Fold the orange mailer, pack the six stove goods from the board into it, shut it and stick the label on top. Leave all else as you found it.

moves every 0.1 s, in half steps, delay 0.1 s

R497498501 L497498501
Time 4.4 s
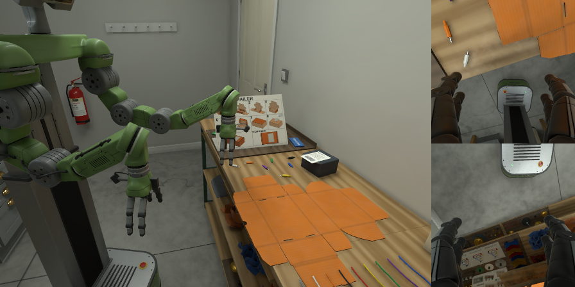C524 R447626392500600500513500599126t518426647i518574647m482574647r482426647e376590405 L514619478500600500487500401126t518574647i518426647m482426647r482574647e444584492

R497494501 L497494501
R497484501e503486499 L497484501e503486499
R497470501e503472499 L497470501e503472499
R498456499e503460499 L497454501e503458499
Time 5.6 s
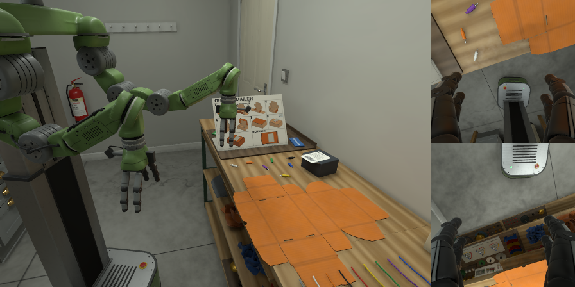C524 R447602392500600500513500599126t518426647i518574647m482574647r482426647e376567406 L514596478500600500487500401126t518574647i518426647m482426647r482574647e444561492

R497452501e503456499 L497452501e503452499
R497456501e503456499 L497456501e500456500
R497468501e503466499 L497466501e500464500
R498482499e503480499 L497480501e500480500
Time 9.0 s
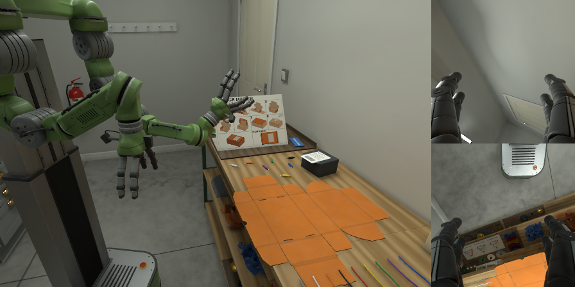C524 R447593392500600500513500599126t518426647i518574647m482574647r482426647e376557405 L528548467575438523547574548126t518574647i518426647m482426647r482574647e412578488

R498498503 L509588389550546537500
L500610400548542543500
L491628414548540547500
L483642434548534552500
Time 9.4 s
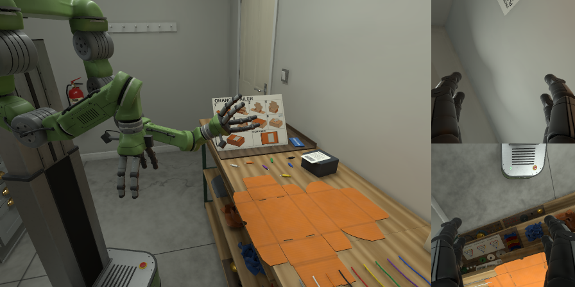C524 R447593392500600500513500599126t518426647i518574647m482574647r482426647e376557405 L530568443589460478545567559126t518574647i518426647m482426647r482574647e406580492

L477648459545526555500
L475638484543518556500
L481618507536510554500
L487594525530506553500
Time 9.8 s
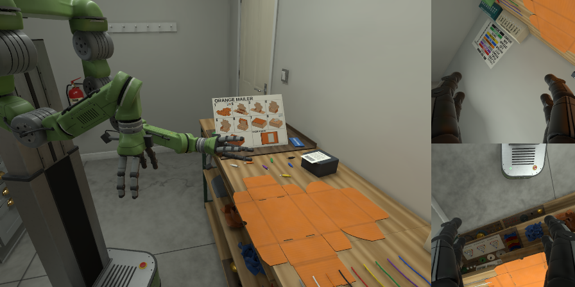C524 R447593392500600500513500599126t518426647i518574647m482574647r482426647e376557405 L526599435590505457531561572126t518574647i518426647m482426647r482574647e401580495

L486572534526502552500
L483556537523502550500
L477546540521502549500
L467538541520504546500
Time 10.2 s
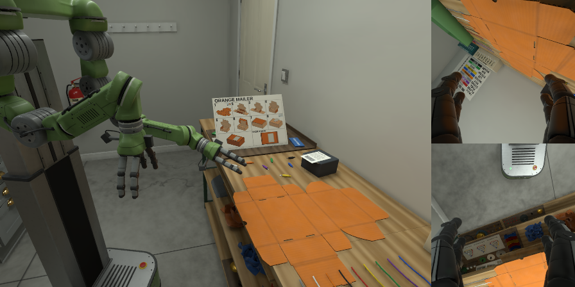C524 R447593392500600500513500599126t518426647i518574647m482574647r482426647e376557405 L523615442581543460512555583126t518574647i518426647m482426647r482574647e402576496

L459532542521506545500e506490506
L453524544520508543500
L448518545518508542500
L445510545519510541500
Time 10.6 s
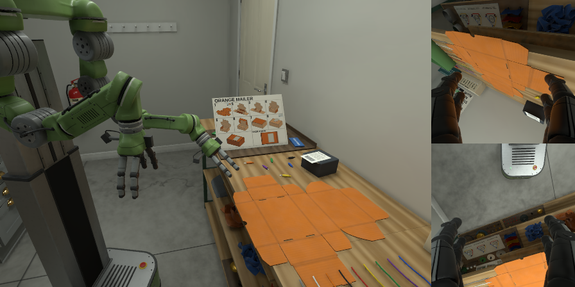C524 R447593392500600500513500599126t518426647i518574647m482574647r482426647e376557405 L514622451562571465500544590126t518574647i518426647m482426647r482574647e402573498

L445506545519512536500e509486504
L444500547519512534500e509492504
L444494547519512534500
L445488548518512531500
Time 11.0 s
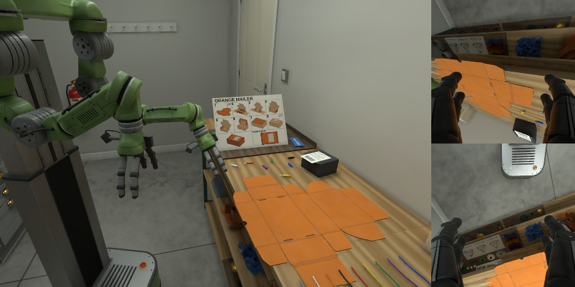C524 R447593392500600500513500599126t518426647i518574647m482574647r482426647e376557405 L502624461540588472497531595126t518574647i518426647m482426647r482574647e403571499

L448488548518512528500
L453484548518512524500e508488503
L455482547516512522500e508492503
L458482547516512520500e508492503
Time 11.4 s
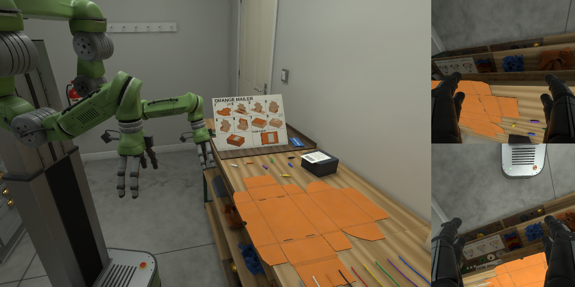C524 R447593392500600500513500599126t518426647i518574647m482574647r482426647e376557405 L492621472521596482500519598126t518574647i518426647m482426647r482574647e403568500

L465480544514512519500e508492503
L469480542515510517500
L472480537515510514500
L474482533511510512500
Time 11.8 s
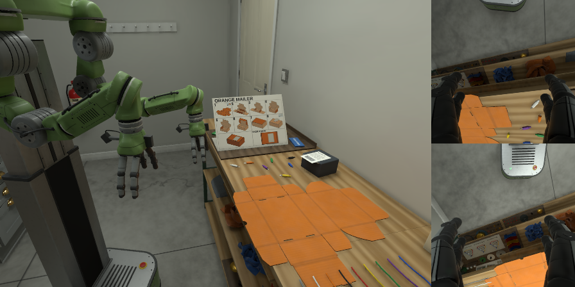C524 R447593392500600500513500599126t518426647i518574647m482574647r482426647e376557405 L484617481509599491506508599126t518574647i518426647m482426647r482574647e403566501

L478484531510508511500
L483486527509506508500e506496502
L486488522507506507500e504500500
L489492517507504504500e504500500
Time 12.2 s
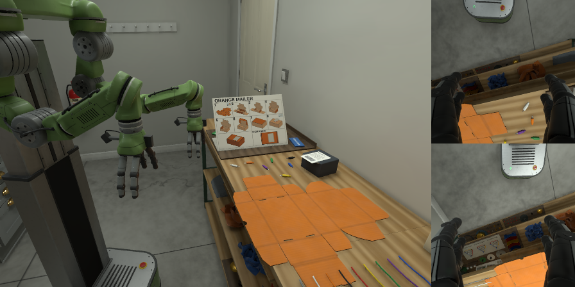C524 R447593392500600500513500599126t518426647i518574647m482574647r482426647e376558405 L480614487502600498511502599126t518574647i518426647m482426647r482574647e403565501

L492492512505504503500e503496499
L494496506e503498499
Le503498499
hold
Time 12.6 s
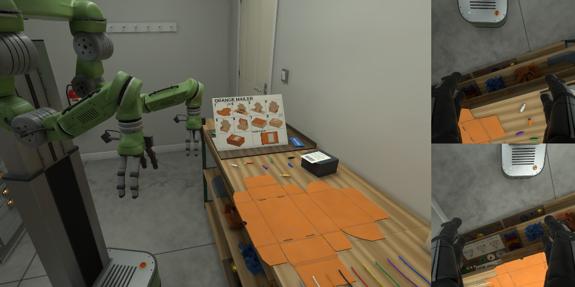C524 R447593392500600500513500599126t518426647i518574647m482574647r482426647e376557405 L479613490500600500514500599126t518574647i518426647m482426647r482574647e403564501

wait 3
L497498501
hold
hold
L497498501
R498500499
R498504496497500501500
R495508492493500503500
R493512488489498502500
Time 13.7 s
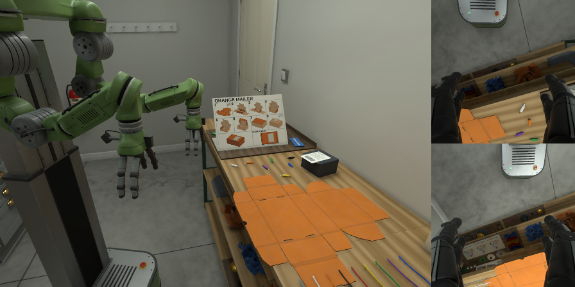C524 R447593392499600499513502599126t518426647i518574647m482574647r482426647e376558406 L479613490500600500514500599126t518574647i518426647m482426647r482574647e403564501

R493516486486498503500
R492520483483498504500e493506503
R494524480479498503500e493504503
R495526475475496503500e492506505
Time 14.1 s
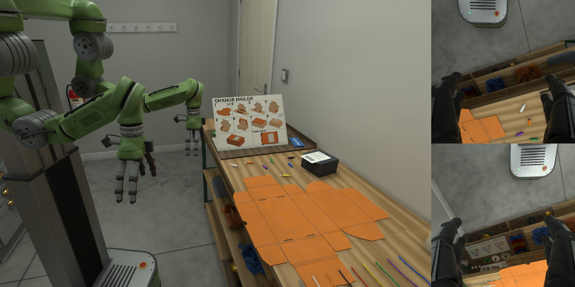C524 R445597388497599488512512599126t518426647i518574647m482574647r482426647e375559406 L479613490500600500514500599126t518574647i518426647m482426647r482574647e403564501

R497526472472494503500e492510505
R501524469468492501500e491510503
R505526470465492499500e488512504
R508524469464490496500e486512503
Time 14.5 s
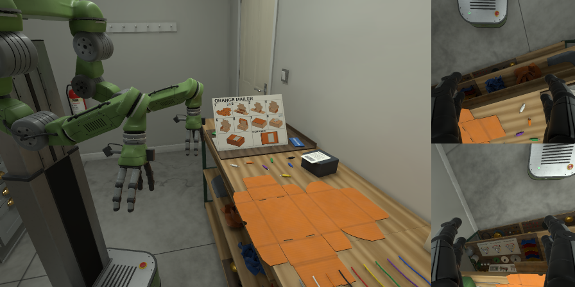C524 R445603381496594468507533594126t518426647i518574647m482574647r482426647e373561407 L479613490500600500514500599126t518574647i518426647m482426647r482574647e403564501

R514522471462486492500e483514504
R522520474462482490500
R531518482459476486500e480516501
R539516492461472482500e478512500
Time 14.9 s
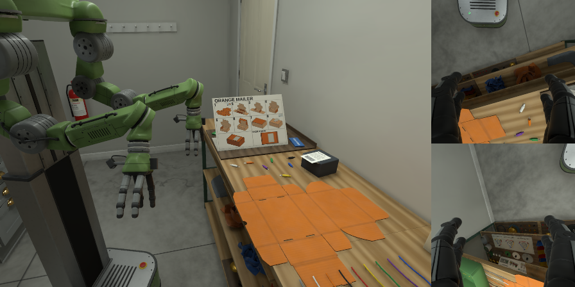C524 R450607375504582444500557582126t518426647i518574647m482574647r482426647e370564407 L479613490500600500514500599126t518574647i518426647m482426647r482574647e403564501

R546516503464468479500e477516499 Le502498501
R553516517466462476500e476518497
R558516535469456471500e473516494 Le500498500
R560518555474450469500
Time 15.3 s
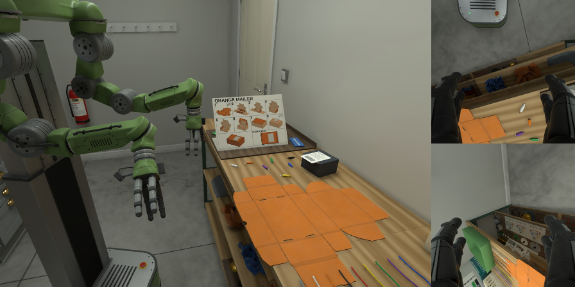C524 R461610376530563428492577564126t518426647i518574647m482574647r482426647e365567407 L479613490500600500514500599126t518574647i518426647m482426647r482574647e403564501

R560520574477442473500e470514491
R560512581470430488500
R558498576447416509500
R558484568419406526500
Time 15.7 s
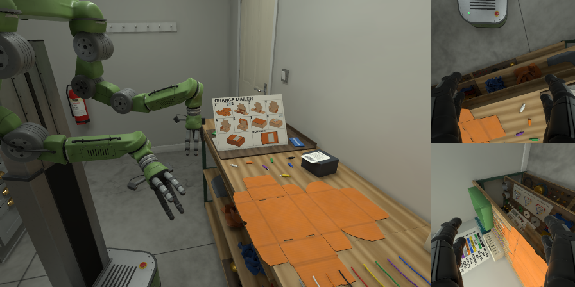C524 R475613390567543439478589539126t518426647i518574647m482574647r482426647e361570406 L479613490500600500514500599126t518574647i518426647m482426647r482574647e403564501

R552480571398404532500
R544482580388404530500
R530492590381404526500e488494500
R516502598379406518500e488498500
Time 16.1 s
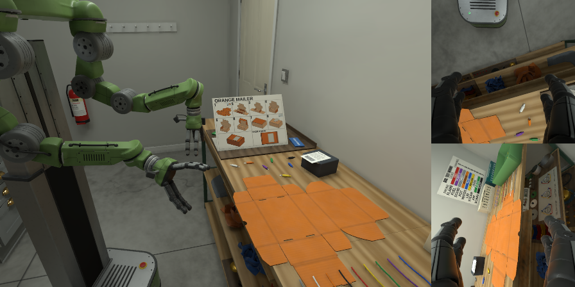C524 R487609407591528469460577451126t518426647i518574647m482574647r482426647e359568405 L479613490500600500514500599126t518574647i518426647m482426647r482574647e403564501

R499518606376406511500e487500499
R482530610376404504500e488500500
R471536605385406495500 Le503506499
R476526582406414487500
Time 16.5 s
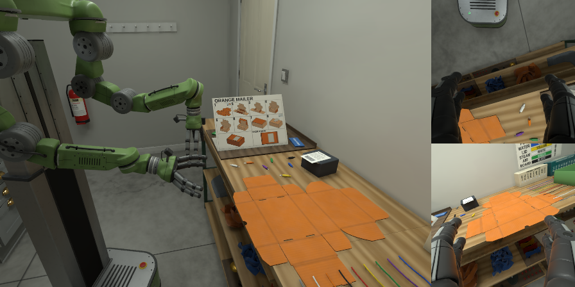C524 R487614430596526510510502401126t518426647i518574647m482574647r482426647e357568405 L479613490500600500514500599126t518574647i518426647m482426647r482574647e403564501

R495512549435430482500
R511500519457444482500
R513500501465450485500
R509502494464452486500
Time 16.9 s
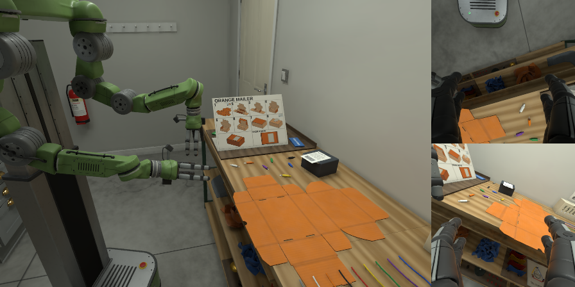C524 R486616440586528542550458425126t518426647i518574647m482574647r482426647e360575407 L479613490500600500514500599126t518574647i518426647m482426647r482574647e403564501

R500500496459450486500
R492498505454446487500
R485500512448442488500
R481502507446442492500
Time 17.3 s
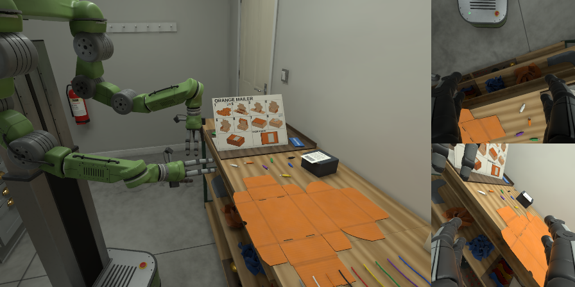C524 R485617441570536562566435463126t518426647i518574647m482574647r482426647e367575407 L479613490500600500514500599126t518574647i518426647m482426647r482574647e403564501

R478506493445444493500
R476510478444446495500
R473512464444448498500
R473512454443448499500
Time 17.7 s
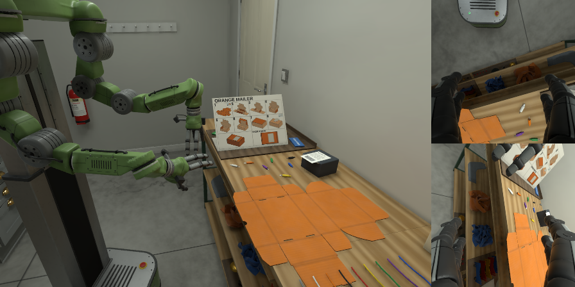C524 R480620439546559566566428518126t518426647i518574647m482574647r482426647e375573406 L479613490500600500514500599126t518574647i518426647m482426647r482574647e403564501

R472508447445450500500
R474502441444452502500
R474498436446454503500
R478492434450458504500
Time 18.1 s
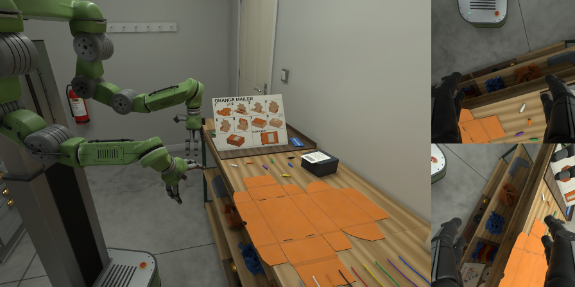C524 R474622427525583550552445565126t518426647i518574647m482574647r482426647e382569405 L479613490500600500514500599126t518574647i518426647m482426647r482574647e403564501

R479486432453462506500
R481482433458466506500
R484478435461470508500
R486478441466474509500
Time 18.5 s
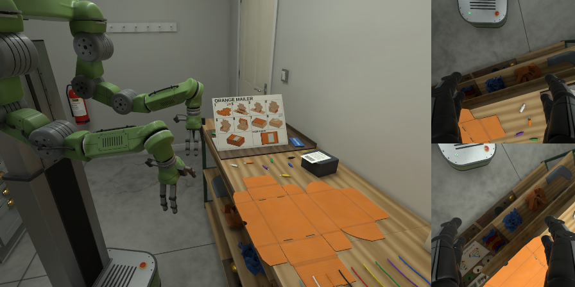C524 R469620412511596527532471590126t518426647i518574647m482574647r482426647e386566405 L479613490500600500514500599126t518574647i518426647m482426647r482574647e403564501

R490474446470478507500
R490476453474482507500
R492478461477486507500
R492482469482488505500
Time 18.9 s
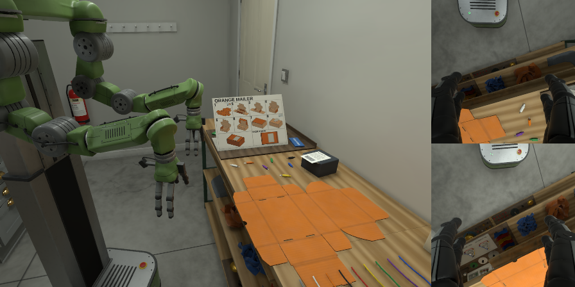C524 R467616401503600508519491598126t518426647i518574647m482574647r482426647e389563405 L479613490500600500514500599126t518574647i518426647m482426647r482574647e403564501

R493484477488492504500
R495488485492494502500
R497494493
hold
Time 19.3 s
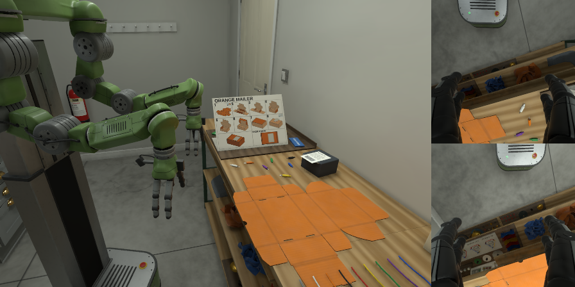C524 R466613396500600500513500599126t518426647i518574647m482574647r482426647e389562405 L479613490500600500514500599126t518574647i518426647m482426647r482574647e403564501

R497500501499500502500
hold
hold
B501499501
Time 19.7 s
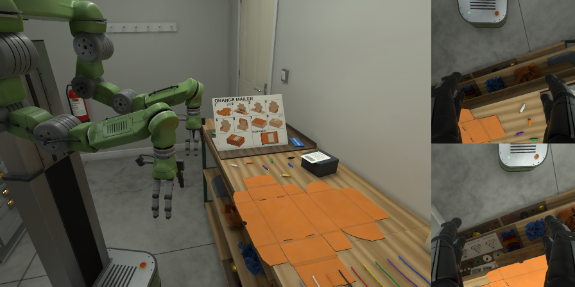C524 R466613396500600500513500599126t518426647i518574647m482574647r482426647e390562405 L479613490500600500514500599126t518574647i518426647m482426647r482574647e403564501

B505495503
R498498499 B512488507
B519481511
Re500514500 B526475515
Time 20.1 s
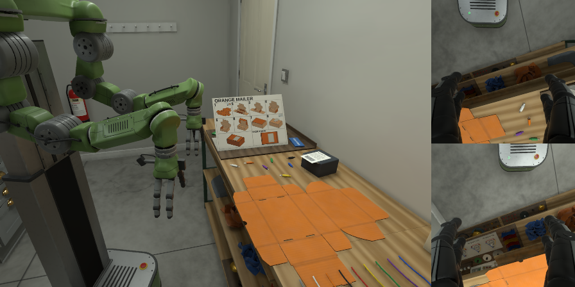C524 R468613395500600499512501599126t518426647i518574647m482574647r482426647e395562400 L480613489500600500512500599126t518574647i518426647m482426647r482574647e406564497

Re500520500 B532470519
B538465522
B542460525
B546456527
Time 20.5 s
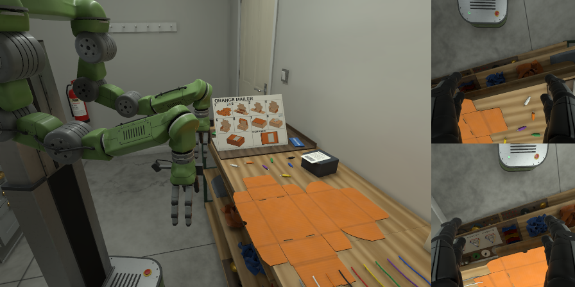C524 R485613386500600500506500600126t518426647i518574647m482574647r482426647e412564387 L491613480500600500507500600126t518574647i518426647m482426647r482574647e417564485

B549454529
B552452530
B553451531
B553451531
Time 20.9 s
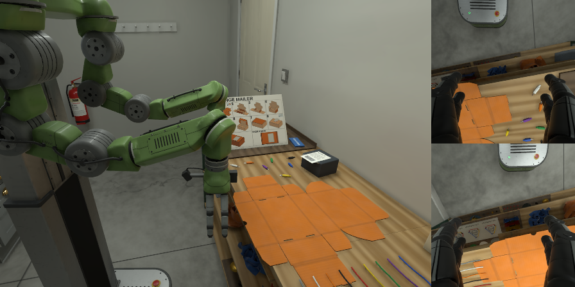C524 R509613375500600500498500600126t518426647i518574647m482574647r482426647e436564370 L507613470500600500498500600126t518574647i518426647m482426647r482574647e433564468

B553451531
B551452530
B548455528
B544458526
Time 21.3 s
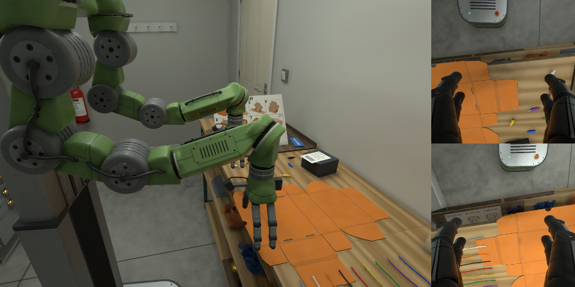C524 R535614367500600500489500599126t518426647i518574647m482574647r482426647e462564356 L525613461500600500489500599126t518574647i518426647m482426647r482574647e451564453

B540462523
B535467521
B530472518
B523478514
